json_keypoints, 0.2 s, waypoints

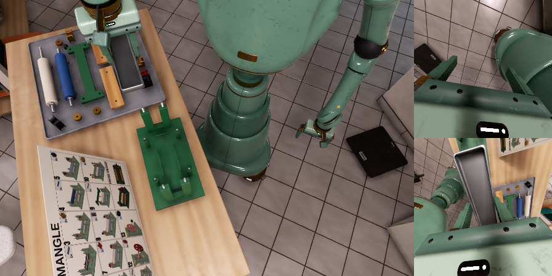R 372 -248 1268, -2 -1 -100, 63 -77 0, 49. L 75 343 621, 1 0 -100, 0 -100 0, 110. Base. Camera 721 73 1765, -39 -13 -91, -33 94 1
{"right": {"points": [373.6, -246.5, 1388.5, 349.8, -221.0, 1268.5, 393.7, -274.8, 1268.5]}, "left": {"points": [74.4, 342.9, 741.4, 75.4, 278.2, 621.2, 75.4, 408.2, 621.5]}, "base": [0.0, 0.0, 0.000]}

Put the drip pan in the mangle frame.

{"right": {"points": [424.2, -189.7, 1303.5, 401.9, -165.8, 1183.7, 444.1, -213.3, 1183.3]}, "left": {"points": [74.9, 343.3, 741.6, 74.9, 278.3, 621.6, 74.9, 408.3, 621.6]}, "base": [-0.1, -0.1, -0.001]}
